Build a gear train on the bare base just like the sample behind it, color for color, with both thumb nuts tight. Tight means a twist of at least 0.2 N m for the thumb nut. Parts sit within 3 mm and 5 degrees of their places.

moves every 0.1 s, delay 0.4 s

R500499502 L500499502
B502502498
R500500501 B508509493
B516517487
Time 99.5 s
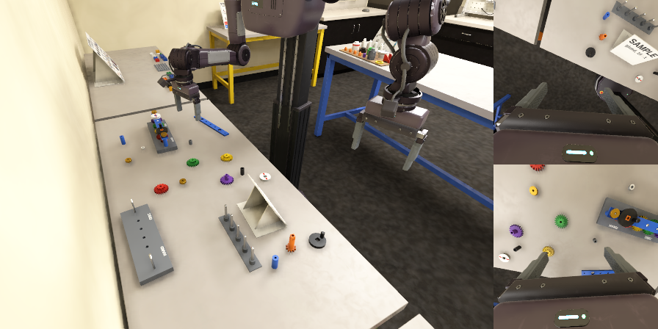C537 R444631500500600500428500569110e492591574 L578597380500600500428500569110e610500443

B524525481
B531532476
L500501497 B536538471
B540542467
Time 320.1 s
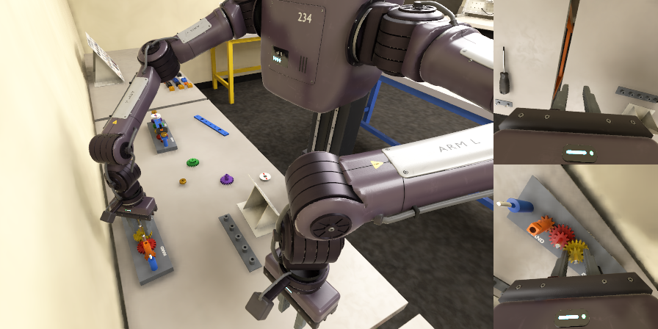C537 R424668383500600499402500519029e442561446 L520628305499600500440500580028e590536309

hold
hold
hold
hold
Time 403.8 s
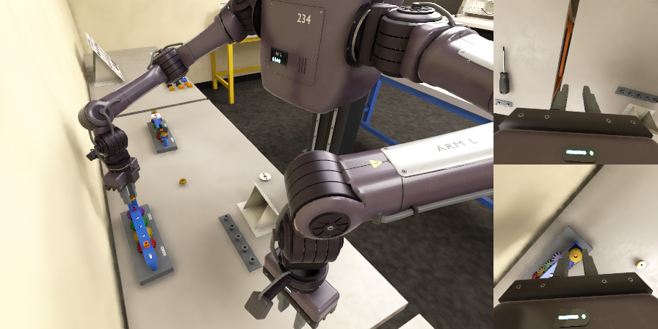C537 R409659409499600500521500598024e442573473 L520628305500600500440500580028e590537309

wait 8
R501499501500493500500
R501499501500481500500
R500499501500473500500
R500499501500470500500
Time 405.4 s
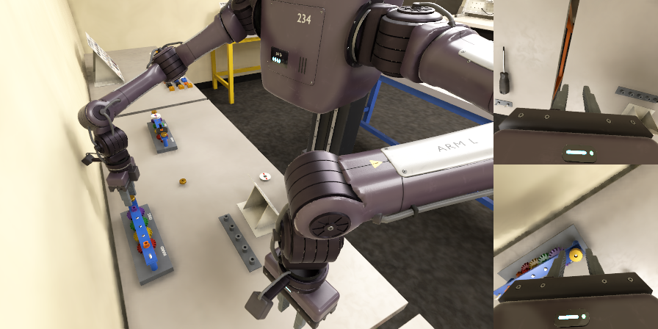C537 R409659409499600500483500599038e441571473 L520628305500600500440500580028e590537309

R500499501500471500500
R501500501500470500500
R501499501500470500500
R501499501500470500500
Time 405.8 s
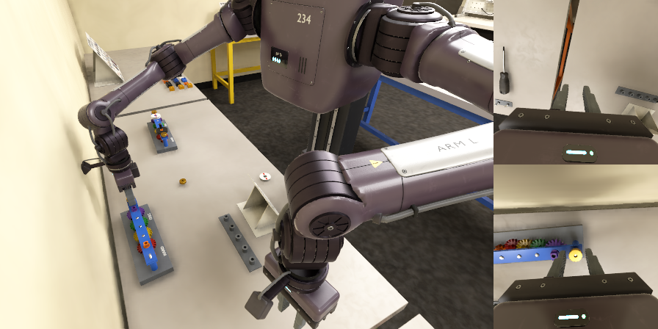C537 R409659409499600500441500581038e440569473 L520628305500600500440500580028e590537309

R501499501500470500500
R501499501500471500500
R501499501500471500500
R500499501500470500500
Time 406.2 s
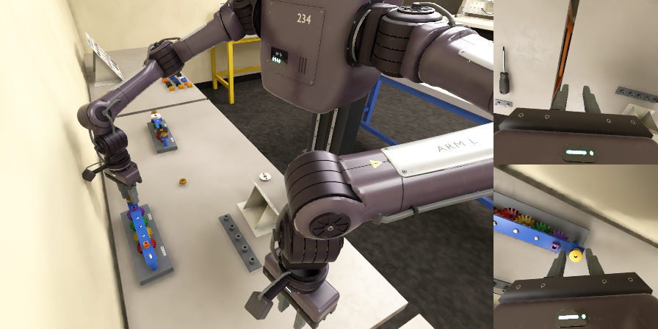C537 R409659409500600500411500545038e439567473 L520628305500600500440500580028e590537309

R500499501500470500500
R500499501499471500500
R501500502499470500500
R501500502500470500500
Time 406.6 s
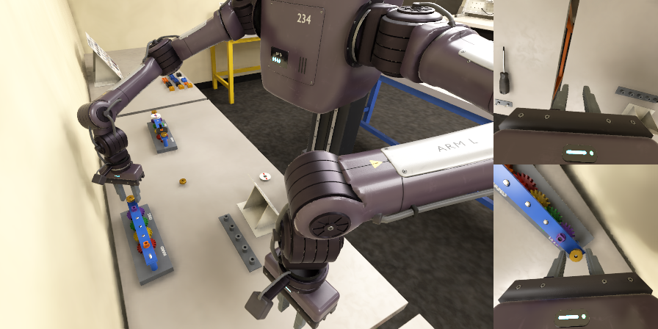C537 R409659408500600500400500501038e438565472 L520628305500600500440500580028e590537309

R501499501500471500500
R501499501500470500500
R501499501500470501500
R500499501500470501500
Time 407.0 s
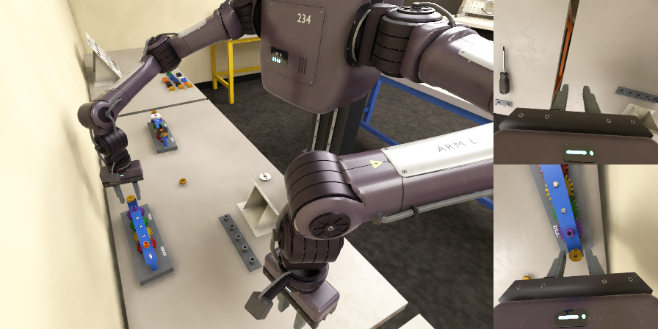C537 R409659409500600499410500456038e437563472 L520628305500600500440500580028e590537309

R501499501500470500500
R501499501500471500500
R501499500500471500500
R501500501500477500500
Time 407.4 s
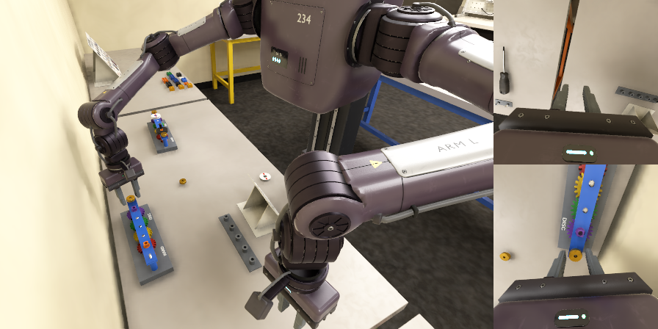C537 R409659409500600500440500420038e436561472 L520628305500600500440500580028e590537309

R501499501500489500500
hold
hold
hold
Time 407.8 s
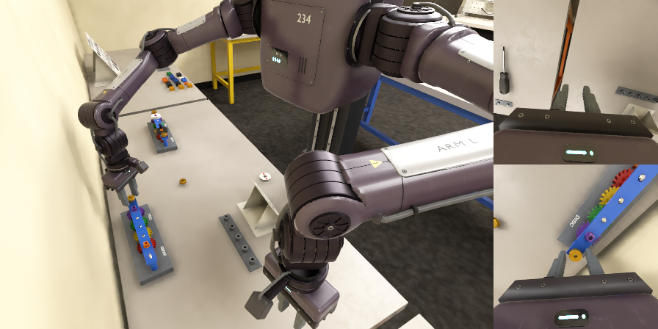C537 R409659408500600500477500403038e436559471 L520628305500600500440500580028e590537309

hold
hold
hold
R500499502500500500496
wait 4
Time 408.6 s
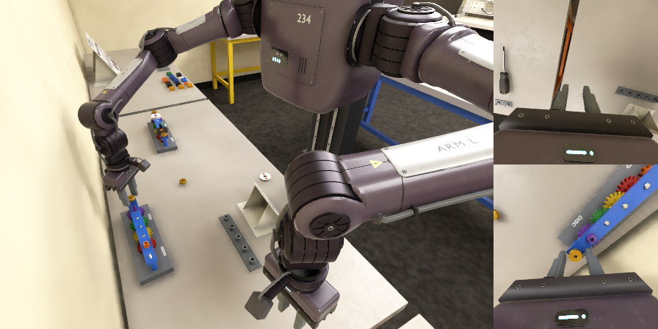C537 R409659409500600500480500402038e435559471 L520628305500600500440500580028e590537309

R501500501500500500496
hold
R501499501500500500496
hold
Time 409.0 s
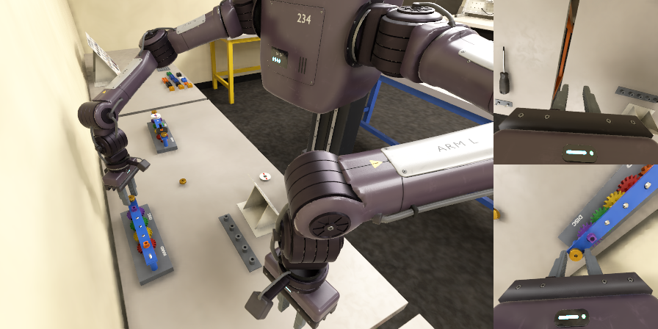C537 R409659409500600500480500402034e435559471 L520628305500600500440500580028e590537309

R501499501499500500496
hold
R501500501500500500496
hold
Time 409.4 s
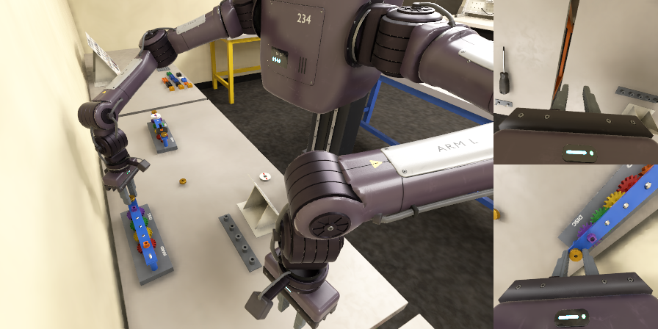C537 R409659409500600500480500402026e435559471 L520628305500600500440500580028e590537309

R501500501500500500496
hold
hold
R501499501500500500505
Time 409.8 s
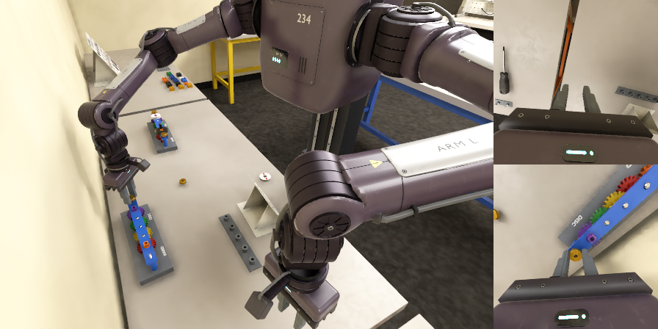C537 R409659409500600500479500402024e435559471 L520628305500600500440500580028e590537309

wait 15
R501499501500507500500
R501499501500519500500
R501499501500527500500
R501499501500530500500
R501499501500530500500
R501499501500530500500
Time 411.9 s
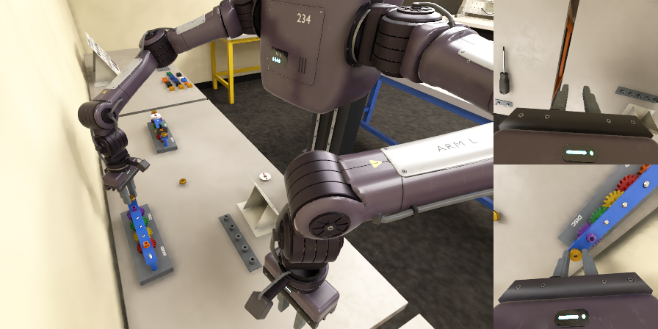C537 R409659409500600500471500404024e436560472 L520628305500600500440500580028e590537309

R501499501500530500500
R501499501499530500500
R501499501499530500500
R500499501500530500500
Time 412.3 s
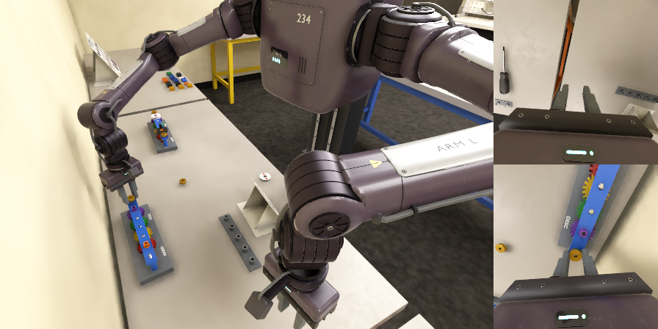C537 R409659409500600500432500427024e437563472 L520628305500600500440500580028e590537309

R500499501500530500500
R501499501500530500500
R501499501500523500500
R501499501500510500500
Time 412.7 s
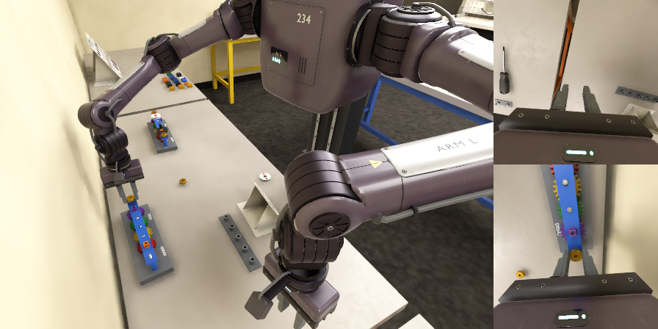C537 R409659409500600499406500466024e438565473 L520628305500600500440500580028e590537309

hold
hold
R501499502500500500514e503507498
hold
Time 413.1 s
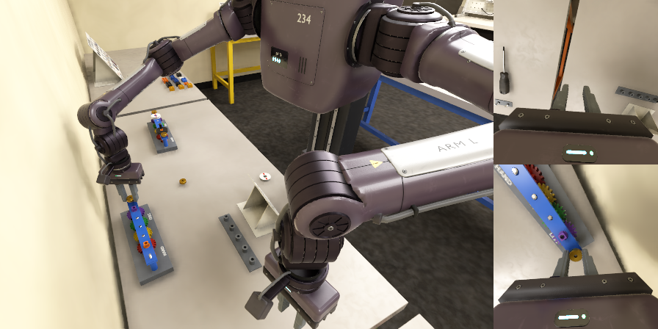C537 R409659409500600500400500503024e439567473 L520628305500600500440500580028e590537309

hold
hold
R500500501
hold
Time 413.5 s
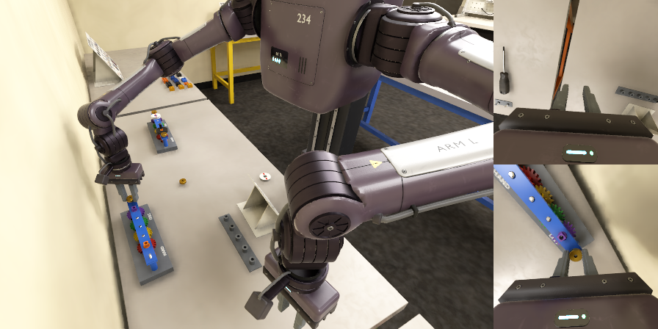C537 R409659409500600500400500504024e439569473 L520629305500600500440500580028e590537309

hold
R501499501
hold
hold
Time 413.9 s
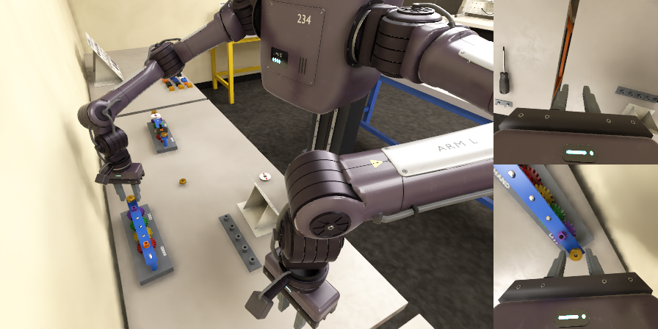C537 R409659409500600500400500503038e439569473 L520628305499600500440500580028e590537309

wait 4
R501499501500500500496
hold
hold
hold
R501499501499500500496
hold
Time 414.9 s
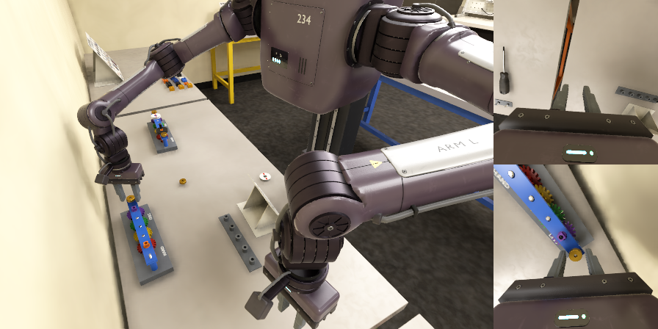C537 R409659409500600500400500503038e439569473 L520628305500600500440500580028e590537309

R500500501500500500496
hold
R501499501500500500496
hold
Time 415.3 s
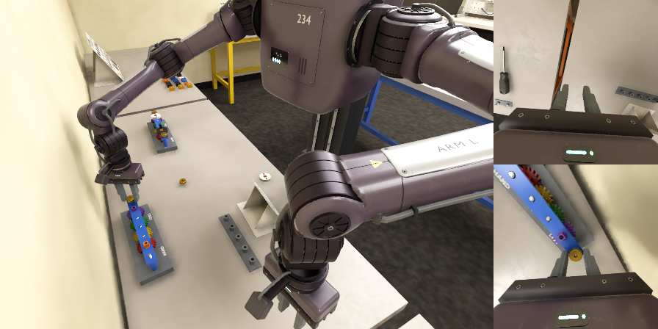C537 R409659409500600499400500503030e439569474 L520628305500600500440500580028e590537309

R501499501500500500496
hold
R501499501500500500496
hold
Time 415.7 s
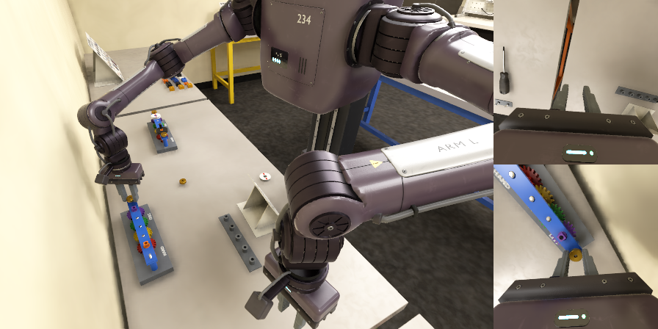C537 R409659409500600500400500503024e439569473 L520628305500600500440500580028e590537309

hold
hold
hold
hold
hold
hold
R501499501500500500505
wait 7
R501499501500503500500
R501499501500509500500
R501499501500514500500
R501499501500515500500
R501499501499515500500
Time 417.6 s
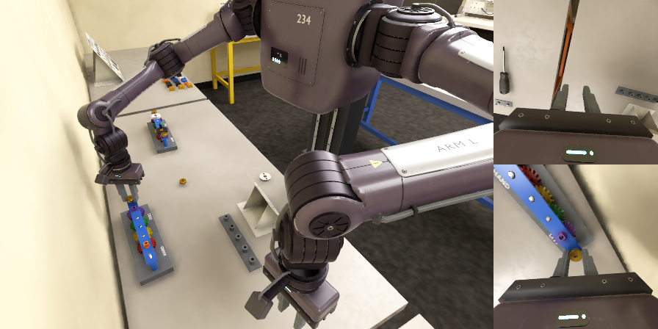C537 R409659409500600500400500506024e440569473 L520628305500600500440500580028e590537309

R501499501499515500500
R501499501500515500500
R501499501500515500500
R501499501500515500500
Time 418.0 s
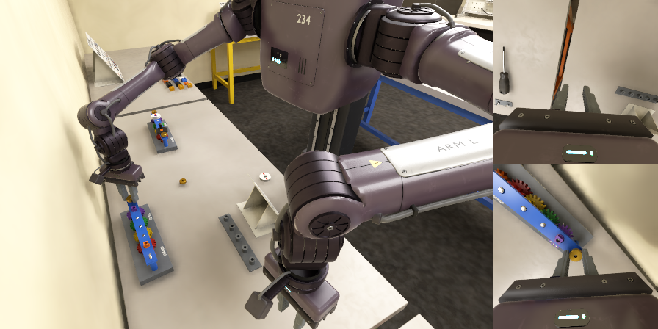C537 R409659409500600500403500524024e440570473 L520628305500600500440500580028e590537309

R501499501500515500500
R501499501500515500500
R501499501500514500500
R501499501500514500500
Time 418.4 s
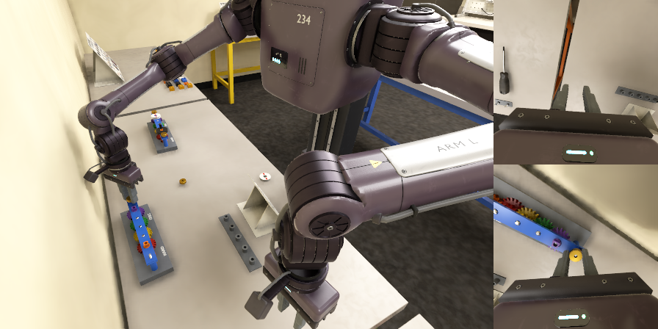C537 R409659409499600500413500549024e441571473 L520628305500600500440500580028e590537309

R501499501500515500500
R501499501499515500500
R501499501499515500500
R501499501500515500500
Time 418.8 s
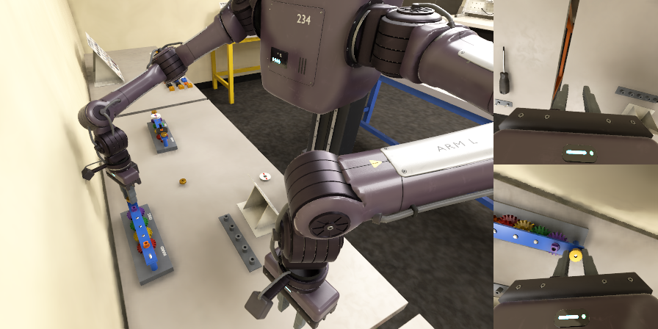C537 R409659409499600500426500567024e441572473 L520628305500600500440500580028e590537309

R501499501500515500500
R501499501500511500500
R501499501500505500500
hold
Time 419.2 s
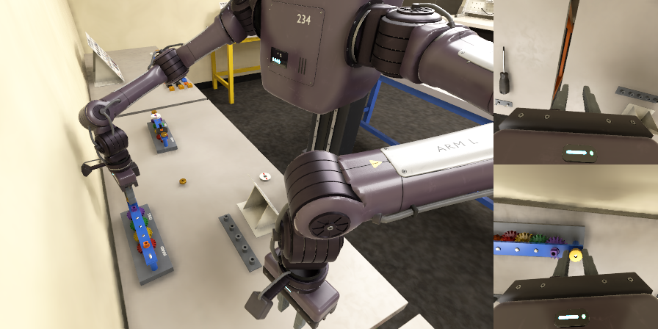C537 R409659409499600500442500581024e442573474 L520628305500600500440500580028e590537309

hold
R501499501500507500500
R501499501500519500500
R501499501499527500500
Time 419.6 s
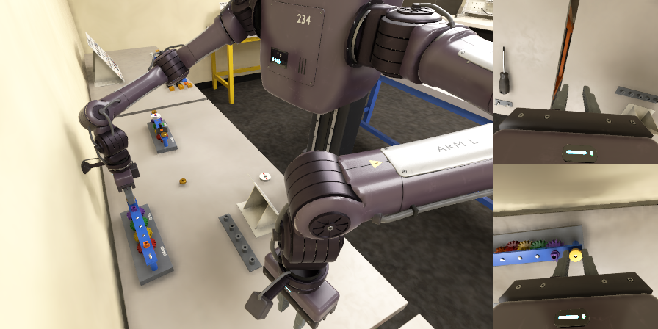C537 R409659409499600500453500588024e442574473 L520628305500600500440500580028e590537309

R501499501499530500500
R501499501500530499500
R501499501500529499500
R501499501499522500500
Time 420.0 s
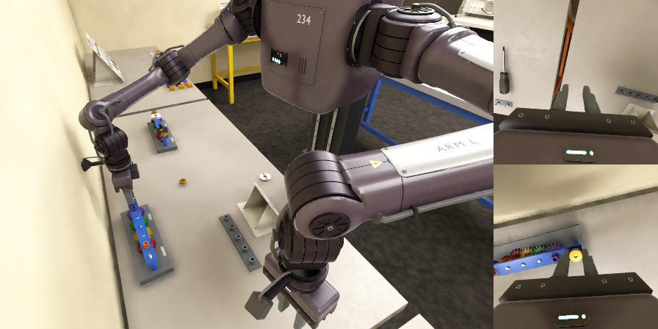C537 R409659409499600500471500596024e443575473 L520628305500600500440500580028e590537309

R501499501499511500500
R501499501500503500500
hold
hold
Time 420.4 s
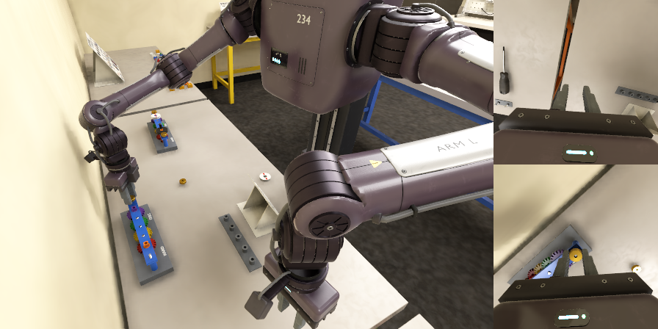C537 R409659409500600500518500598024e445577473 L520628305500600500440500580028e590537309

R501499501500500500515
R501499501500500500514
hold
hold
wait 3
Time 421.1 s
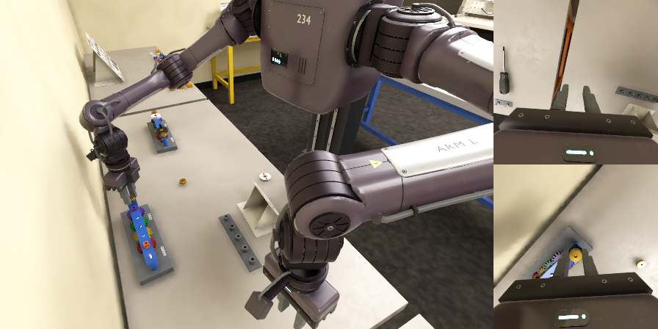C537 R409659409500600500521500598024e445577473 L520628305500600500440500580028e590537309

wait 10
R501499501500493500500
R501499501500481500500
R500499501500473500500
R500500502500470500500
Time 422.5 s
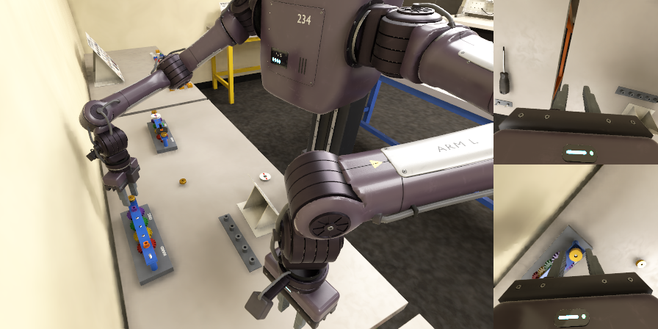C537 R409659409500600500521500598038e445577472 L520628305500600500440500580028e590537309

R500500502500470500500
R501499501500470500500
R501499501500470500500
R501499502500470500500
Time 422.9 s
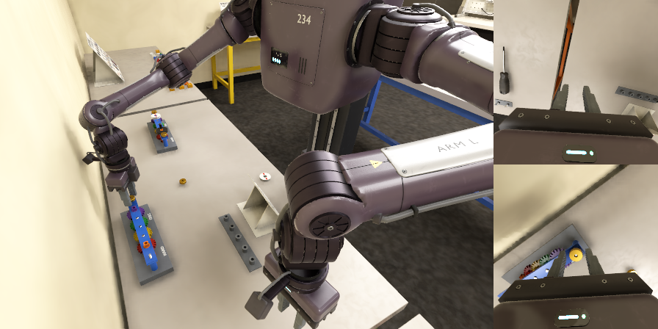C537 R409659409500600500496500600038e444576472 L520628305500600500440500580028e590537309

R501499502499471500500
R500499501499471500500
R501499501500470501500
R501499501500470501500
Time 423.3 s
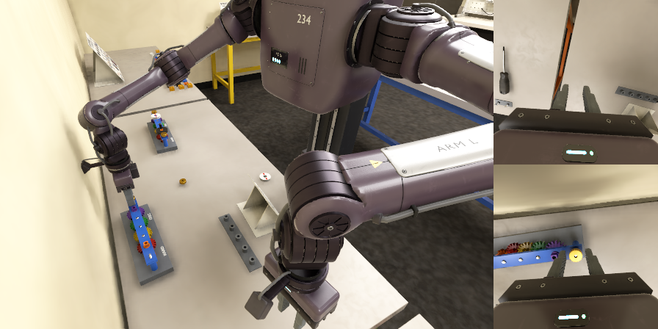C537 R409659409500600500451500587038e443574473 L520628305500600500440500580028e590537309

R501500501500470500500
R500499501500470500500
R500499501500471500500
R501499501500471500500
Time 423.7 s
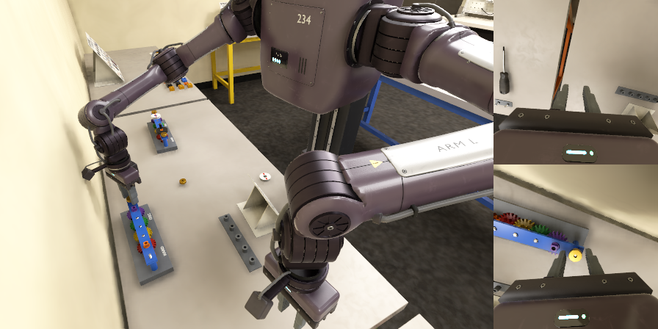C537 R409659409499600500417500556038e442572474 L520628305500600500440500580028e590537309

R501499501500470500500
R501499500500470500500
R501500501500470500500
R501499501500471501500
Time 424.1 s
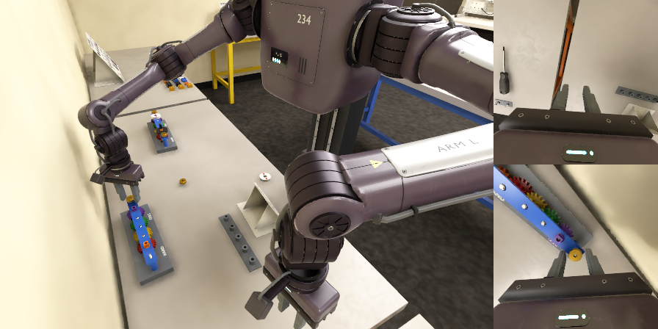C537 R409659409500600499400500507038e440570473 L520628305500600500440500580028e590537309

R501499501500471501500
R501499502500470500500
R500499502500470500500
R500499501500470500500
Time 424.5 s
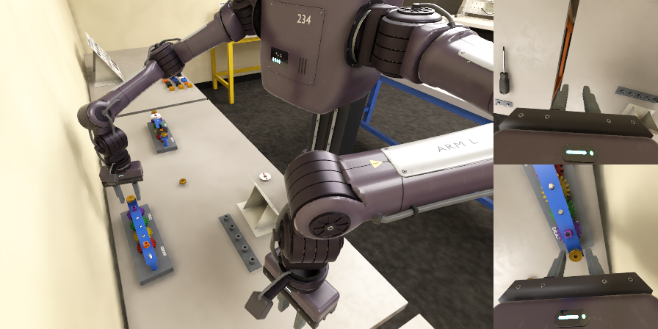C537 R409659409500600500408500461038e439568473 L520628305500600500440500580028e590537309

R501499501500470500500
R501499501500471500500
R501500501500471500500
R501500501500477500500
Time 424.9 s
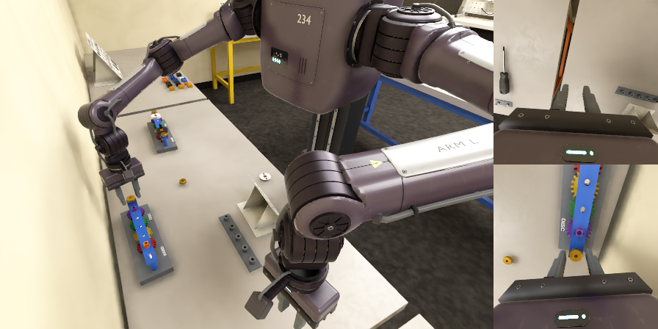C537 R409659409500600499430499428038e438566473 L520628305500600500440500580028e590537309

R500499501500489500500
hold
hold
hold
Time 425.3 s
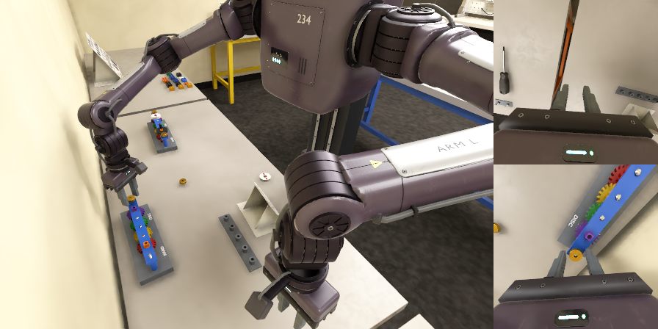C537 R409659409500600500474500403038e437564473 L520628305500600500440500580028e590537309

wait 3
R501499501499500500496
hold
hold
R501499501500500500505
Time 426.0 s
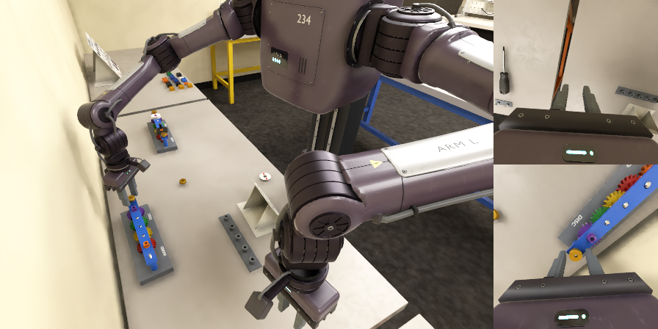C537 R409659409500600500479500402038e437564472 L520628305500600500440500580028e590537309

R501499501500500500505
R501499501500500500505
R501500501500500500505
R501500501500500500505
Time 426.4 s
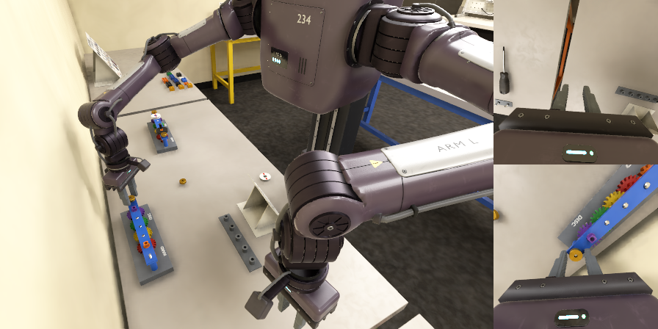C537 R409659409500600499479499402032e437564473 L520628305500600500440500580028e590537309

R501499502500500500505
hold
hold
hold
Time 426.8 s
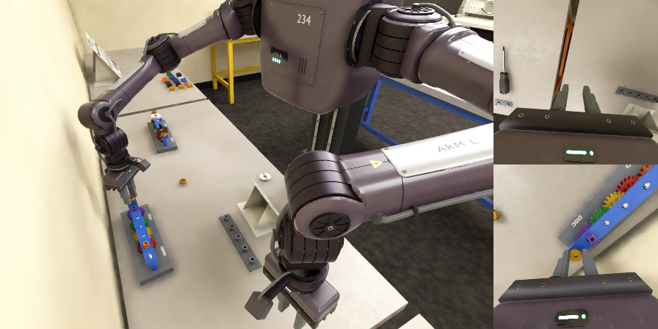C537 R409659409500600499479499402024e437564473 L520628305500600500440500580028e590537309

hold
hold
hold
hold
hold
R500499501
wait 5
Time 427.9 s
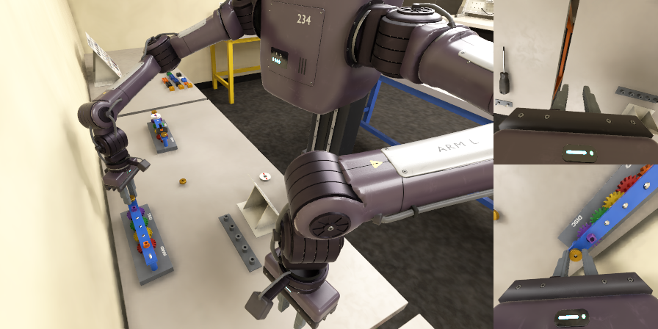C537 R409659409500600499479499402024e437564473 L520628305499600500440500580028e590537309

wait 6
R501499501500509501500
R501500501500525501500
R501500501500535500500
R501500501500538500500
R501499501499539500500
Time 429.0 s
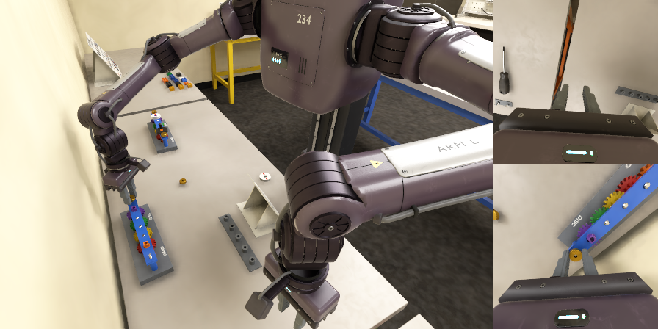C537 R409659409500600499477500403024e437564473 L520628305500600500440500580028e590537309

R501499501499539500500
R501499501500538500500
R500499501500538500500
R500499501499539500500
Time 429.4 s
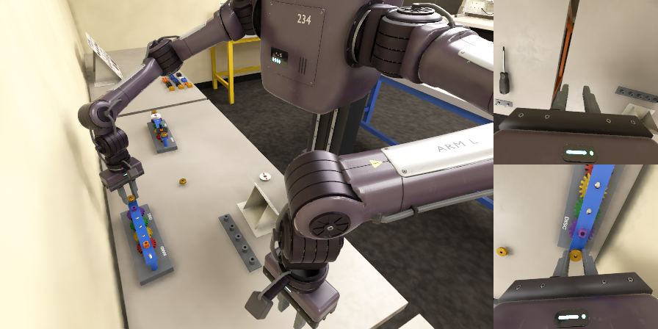C537 R409659409499600500426499433024e439567473 L520628305500600500440500580028e590537309

R500499501499539500500
R501499501500538500500
R501499501500538500500
R501499501499539500500
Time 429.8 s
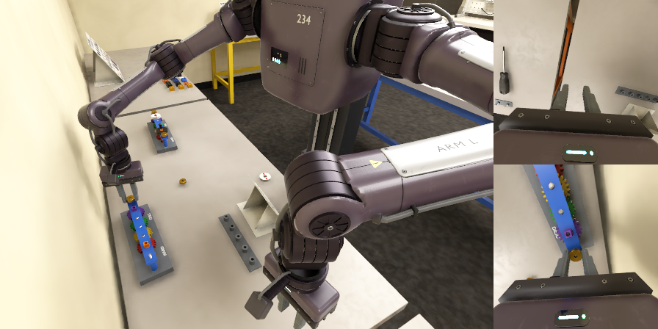C537 R409659409499600500402499479024e440569473 L520628305500600500440500580028e590537309

R501499501499539500500
R501499501500538500500
R501499501500538500500
R501499501499538500500
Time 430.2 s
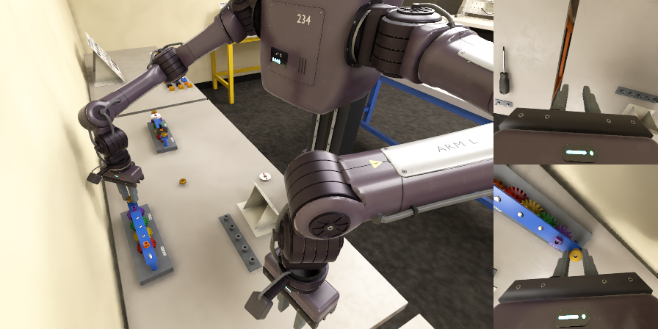C537 R409659409499600500408499538024e441572473 L520628305500600500440500580028e590537309

R501499501499538500500
R501499501499538500500
R501499501499539499500
R501499501500539499500
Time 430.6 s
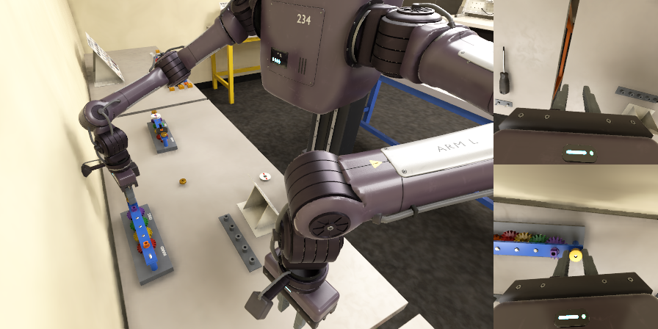C537 R409659409499600500445499584024e443575473 L520628305500600500440500580028e590537309

R501499501500529500500
R501499501500513500500
hold
hold
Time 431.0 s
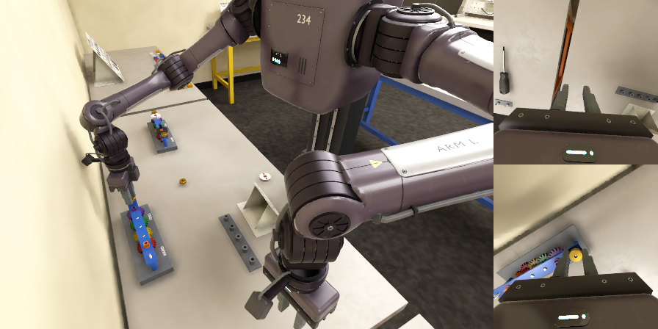C537 R409659409500600500509500600024e446579472 L520628305500600500440500580028e590537309

R501499501500500500515
R501499501500500500514
hold
hold
hold
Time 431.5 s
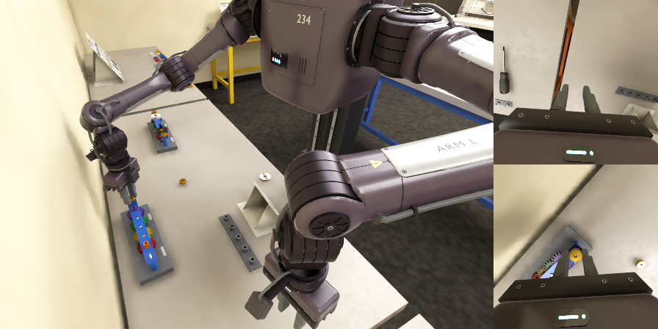C537 R409659409500600500521500598024e446579472 L520628305500600500440500580028e590537309

hold
hold
hold
hold
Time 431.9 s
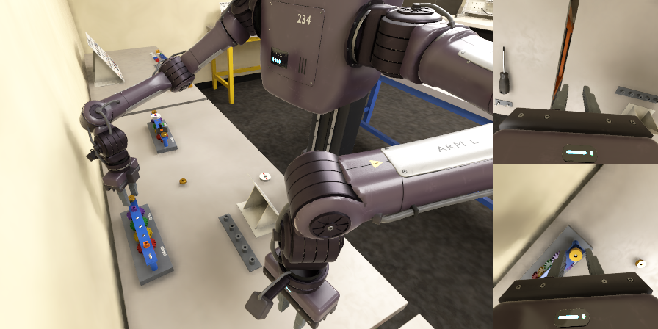C537 R409659409500600500521500598038e446579472 L520628305500600500440500580028e590537309

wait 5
R501499501500493500500
R501499501500481500500
R500499502500473500500
R500499502500470500500
R501500501500470500500
R501499500500470500500
R501499501500470500500
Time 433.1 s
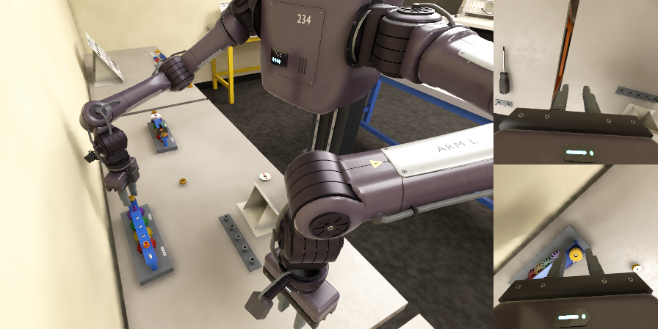C537 R409659409500600501507499600038e446579472 L520628305500600500440500580028e590537309

R501499501499470500500
R501499501499471500500
R501499502500471500500
R500499502500470501500
